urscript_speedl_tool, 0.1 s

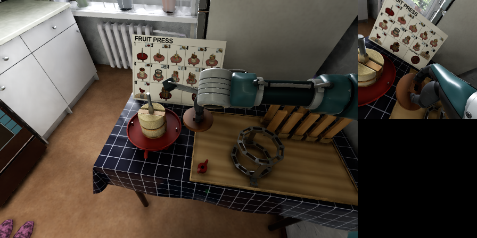R 64 421 383, -9 100 1, 21 0 98, 32, tips 15 23 124, 24 70 125, 7 70 125, -10 42 58, -22 41 53. Base. Camera 597, 0 76 65, 100 0 0

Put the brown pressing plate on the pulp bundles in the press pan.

speedl(in_tool([0.206, 0.031, -0.164, 0.02, -0.01, -0.06]), a=5)
rq_move(209)
set_thumb([0.003, 0.011, -0.005])
set_index([0.000, 0.000, 0.000])
set_middle([0.000, 0.000, 0.000])
set_ring([0.001, 0.000, -0.013])
set_little([-0.003, 0.010, -0.008])
set_base([0.000, 0.000, 0.00])
